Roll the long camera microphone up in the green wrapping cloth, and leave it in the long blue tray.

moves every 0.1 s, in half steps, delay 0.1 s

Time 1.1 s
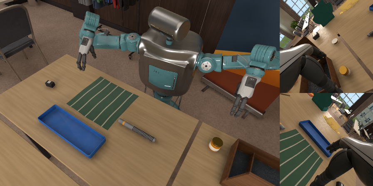C547 R435655450500600499460499409096t515488623i521606624m504606625e418661513 L608645376500600500540500592096t515512623i521394624m504394625e668631437

hold
R501500498
R506502495500498497500
R515506486498498489500
R528510475497496483500e499506494
R541514468496494475500e500504493
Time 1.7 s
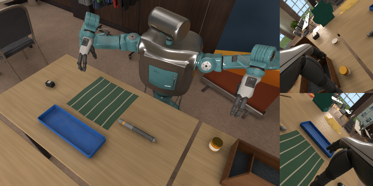C547 R436656449503600499460500408096t515488623i521606624m504606625e418662512 L608645376500600500540500592096t515512623i521394624m504394625e668631437

R554514463496494468500e501508486
R568516457498494459500e501512478
R581516452499492450500e502512477
R593512453500494441500e503516475
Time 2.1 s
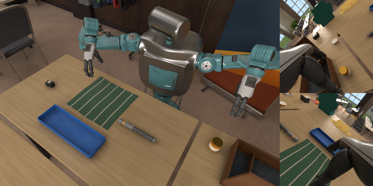C547 R448659441525597498465507407096t515488623i521606624m504606625e418663508 L608645376500600500540500592096t515512623i521394624m504394625e669631437

R602506455505498432500e504518474
R610500456512500422500e506520467
R616488458521502412500e507522466
R615476460532504405500e508524464
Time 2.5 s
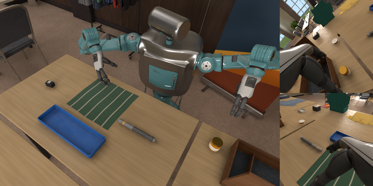C547 R471659432567574503475526407096t515488623i521606624m504606625e419666502 L608645376500600500540500592096t515512623i521394624m504394625e669631437

R608466459542508400500e511526464
R594458454556512395500e512530462
R579452446568514391500e515532462
R560456430582516389500e518534461
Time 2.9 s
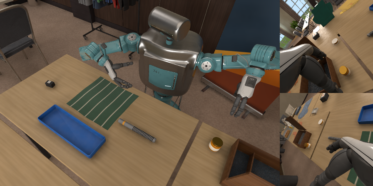C547 R495650423599509511503562421096t515488623i521606624m504606625e421672493 L608645376500600500540500592096t515512623i521394624m504394625e668631437

R542468414595518388500e522534462
R524490399607516389500e524538463
R507514387615516388500e527540463
R496530382621516390500e526532464
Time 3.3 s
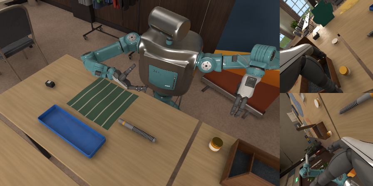C547 R504640405575437479556577469096t515488623i521606624m504606625e426679485 L608645376500600499540500592096t515512623i521394624m504394625e669631437

R489538389619512393500
R487546402614510397500
R489564413612508399500
R495584425612510399500
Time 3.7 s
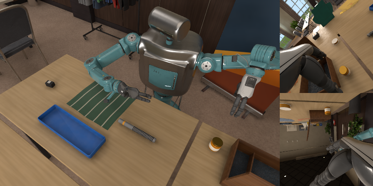C547 R501648379519446418597521509096t515488623i521606624m504606625e432685477 L608645376500600500540500592096t515512623i521394624m504394625e669631437

R506602437610512399500e525512469
R515614454608516401500e526510467
R522610466602522406500e527502465
R523588475594528417500e528486458
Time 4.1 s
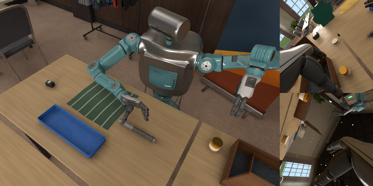C547 R501671365497520402584448487096t515488623i521606624m504606625e437687470 L608645376500600500540500592096t515512623i521394624m504394625e668631437

R520556480580534430500e528470451
R516534484571540443500e529458449
R510522493563544454500e529452452
R506514502555546465500e529448457
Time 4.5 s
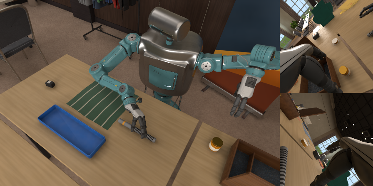C547 R505687361502574432541438434096t515488623i521606624m504606625e443682461 L608645376500600500540500592096t515512623i521394624m504394625e668631437

R505510511547546472500e528450461
R503506517544546477500e529452467
R501504523538546481500e529454469
R499498526534544487500e529454474
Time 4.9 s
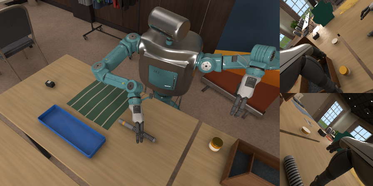C547 R506691364504593462502462407096t515488623i521606624m504606625e449672452 L608645376500600500540500592096t515512623i521394624m504394625e668631437

R496496526527542493500e526456477
R493492527524538498500e524460480
R493490527519534501500e523464485
R492488524516530502500e521468488
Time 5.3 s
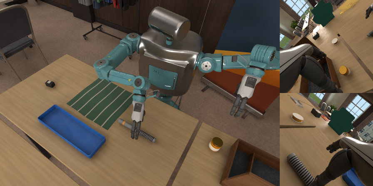C547 R505690371502598482470483406096t515488623i521606624m504606625e455663448 L608645376500600500540500592096t515512623i521394624m504394625e668631437

R494488523513528502500e516472492
R493490520510524503500e516478492
R494490515506518505500e512482494
R498492513505512504500e507488497
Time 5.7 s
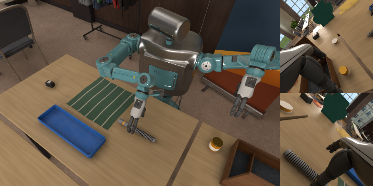C547 R504688376498600491452491413096t515488623i521606624m504606625e459657445 L608645376500600500540500592096t515512623i521394624m504394625e668631437

R499496509e508492496
R500498503502502501500
R499500502
hold
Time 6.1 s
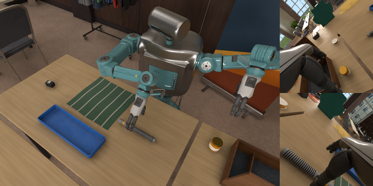C547 R503687378496600494447492416096t515488623i521606624m504606625e460655445 L608645376500600500540500592096t515512623i521394624m504394625e669631437

hold
R501530498t500501500i500499500m500499500
R502560497t500506501i500494501m500493500
R501570498t500511501i500489501m500488500
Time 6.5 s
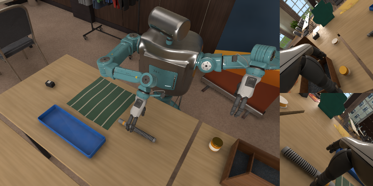C547 R503691378496600494447493416096t515489623i521605625m504606625e460656445 L608645376500600500540500592096t515512623i521394624m504394625e669631437

R501564498t500514501i500486501m500488500
R500554500t500513500i500488500m500488500
R500544500t500512500i500489500m500488500e498518503
R502534501t500512500i500489500m500488500
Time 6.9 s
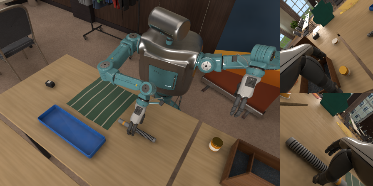C547 R503704378496600494447493416071t515504624i521589625m504591625e459664445 L608645376500600500540500592096t515512623i521394624m504394625e669631437

R502526501t500507500i500495500m500489500
R500516500t500505500i500495500m500495500
Rt500503500i500497500m500497500
Rt500505500i500496500
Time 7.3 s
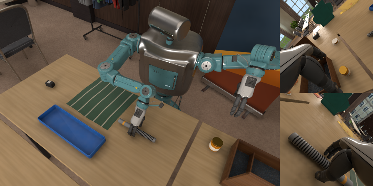C547 R504708378496600494447492416053t515512624i521581626m504580625e459667446 L608645376500600500540500592096t515512623i521394624m504394625e669631437

Rt501513499i500492499m500496499
Rt501521497i500487498m500493499
Rt502524495i500485497m500491498
Rt501520495i500486497m500490498
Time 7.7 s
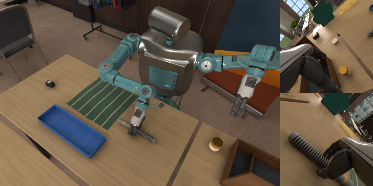C547 R503708378496600494447493416031t516526623i521570624m504575625e459667446 L608645376500600500540500592096t515512623i521394624m504394625e669631437

Rt501514496i500489498m500491499
Ri499488497m500493499
Rt501514496i499487497
Rt501515496i499487497m500494499
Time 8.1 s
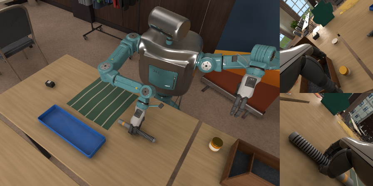C547 R503708378496600494447492416020t516531622i521566624m504567624e459667446 L608645376500600500540500592096t515512623i521394624m504394625e669631437

Rt501517495
Ri500487497m500494499
Rt502518494i500486496m500493498
hold
R502492501e503508502 L502492501
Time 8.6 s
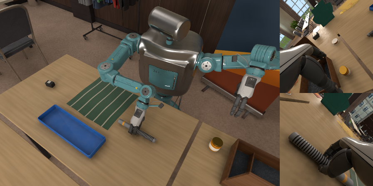C547 R503708378496600494447492416020t516531623i521566625m504567625e459667446 L608645376500600500540500592096t515512623i521394624m504394625e669631437

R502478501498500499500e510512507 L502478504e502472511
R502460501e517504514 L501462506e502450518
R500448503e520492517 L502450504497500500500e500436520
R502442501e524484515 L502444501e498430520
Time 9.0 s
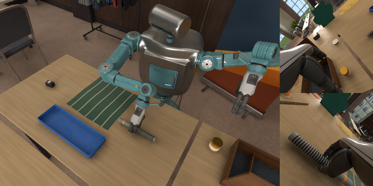C547 R504704378496600493447492416020t516531623i522565625m504566624e461668447 L608640377500600499540500592096t515512623i521394624m504394625e669626439

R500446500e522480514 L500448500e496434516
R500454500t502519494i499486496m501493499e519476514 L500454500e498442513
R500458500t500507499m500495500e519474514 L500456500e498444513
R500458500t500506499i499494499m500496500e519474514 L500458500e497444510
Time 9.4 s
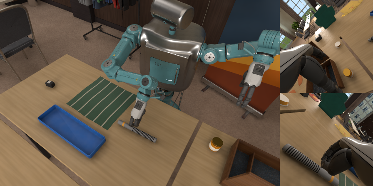C547 R504692378496600493447492416000t517545619i521555622m504560623e465664450 L608629377500600499540501592096t515512623i521394624m504394625e668612443

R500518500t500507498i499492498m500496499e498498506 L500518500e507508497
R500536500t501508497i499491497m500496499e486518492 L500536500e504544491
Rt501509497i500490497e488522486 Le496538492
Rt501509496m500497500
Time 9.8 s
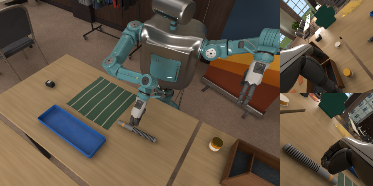C547 R504693378496600493447492416000t516546620i520555623m504555622e466663452 L608630377500600499540501592096t515512623i521394624m504394625e669611443

Rt501510496i500489496m500497500
R502504501t501507497i499492497m500499500
R498520496500498500500t500495501i500502500m500507502
R496528495500496500500t500488503i500507501m500510502
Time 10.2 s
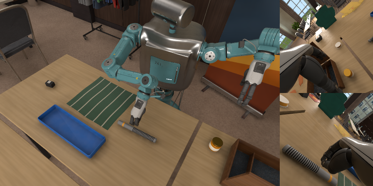C547 R504692378496600493447492416000t516546620i521554624m504552623e465664451 L608629377500600498540502592096t515512623i521394624m504394625e668611443

R497534498502494501500t499479504i501515502m500516503
R498538496502494501500t499476503i500519501m500517501
R500538497500494500500t500479502i500518501m500516501
R498534499i500511500
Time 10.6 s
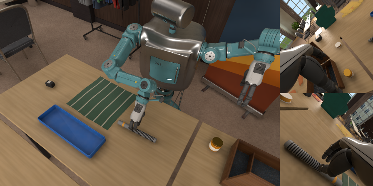C547 R503699377496600493450492414025t515528624i521567625m504568625e465667452 L608629377500600498540501592096t515512623i521394624m504394625e668611443

R500528500t500494500
R500524500
R500520500
R500514500
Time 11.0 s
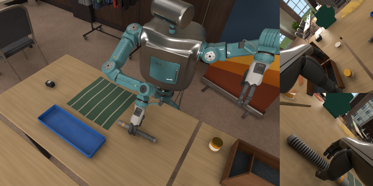C547 R503705377496600493451492413047t515516624i521578625m504578626e465670453 L608629377500600499540501592096t515512623i521394624m504394625e668611443

hold
hold
Rt500503500i500497500m500497500
Rt500509500i500491500m500491500
Rt500512500i500488500m500487500
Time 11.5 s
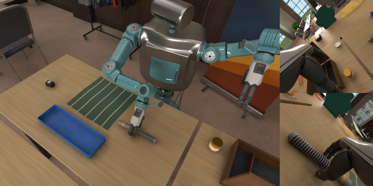C547 R503707377496600493451492413047t515516624i521578625m504578626e465671453 L608629377500600498540501592096t515512623i521394624m504394625e668611443

Rt500512500i500488500m500487500
Rt500511500i500487500m500488500
Rt500509500i500494500m500494500
Rt500503499i500497499m500497499
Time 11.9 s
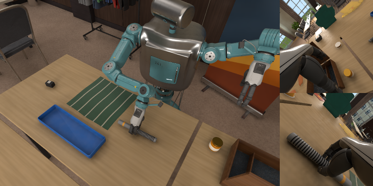C547 R503707377496600493451492413022t515527625i521565626m504565626e465671453 L608629377500600498540501592096t515512623i521394624m504394625e668611443

Rt501513496i499493497m500495497
Rt502521492i499487495m500492496
Rt502524492i499486495m500491496
Rt502525492i499484495m501489496
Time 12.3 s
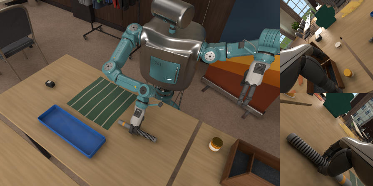C547 R503707377496600493451492413020t515528625i521563625m504564626e465671453 L608629377500600499540501592096t515512623i521394624m504394625e668612443

R500498500 L500498500
R500488500e509504504 L502488501e499488504
R500470500e522506514 L502472504e500468510
R500452500e533498519 L501456506e499450514
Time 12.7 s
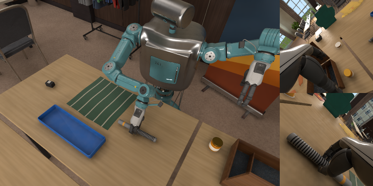C547 R503706377496600493451492413019t515528625i521563626m504563626e465672454 L608628377500600499540501592096t515512623i521394624m504394625e668611443

R500442503e536490518 L502446504e497440515
R502446501e536484516 L500448500e496440512
R500454500e531478515 L500454497e497446510
R498460499e528476515 L500460500e499450509
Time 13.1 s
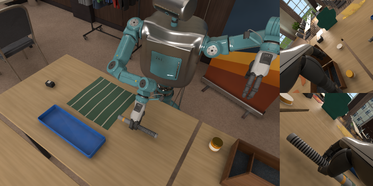C547 R503695377496600493451492413019t515528625i521563626m504563626e473670457 L609617378500600499540501592096t515512623i521394624m504394625e667599446

R500462500e529476514 L500462500e500452507
R500464500e533478516 L500464497e498452506
R501472498e536482518 L498472496e501456506
Re534496515 Le502474501
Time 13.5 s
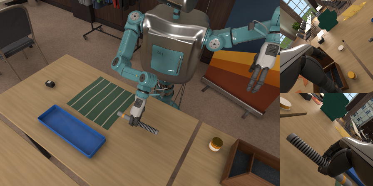C547 R503687377496600493451492413019t515528625i521563626m504563626e479665460 L608609377500600499540501592096t515512623i521394624m504394625e667588447

R500498500 L498500499
L500502497
R498498499
hold
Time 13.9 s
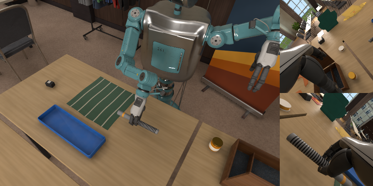C547 R503686377496600493451492413019t515528625i521563626m504563626e483665462 L608608377500600499540501592096t515512623i521394624m504394625e667585447

hold
B496495497
B489485491
B480474485
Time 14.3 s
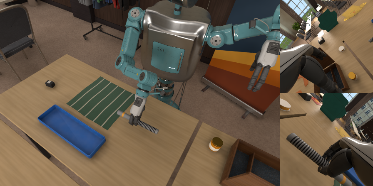C547 R503686377496600493451492413019t515528625i521563626m504563626e483665463 L608608377500600499540501592096t515512623i521394624m504394625e666585448

B472465479
B466458475
B463455473
B462454472
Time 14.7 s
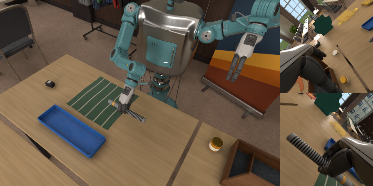C547 R486686398496600493446492416019t515528625i521563626m504563626e471665484 L591607391500600499546501589096t515512623i521394624m504394625e654584458

B464455473
B468460476
B474467480
B481476485
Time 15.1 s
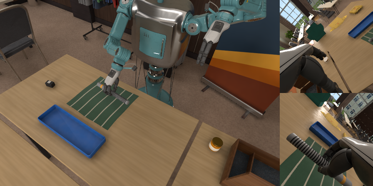C547 R465686427495600493439492421019t515528625i521563626m504563626e458665514 L569607412500600498553501585096t515512623i521394624m504394625e637584473

B489487492
hold
hold
hold
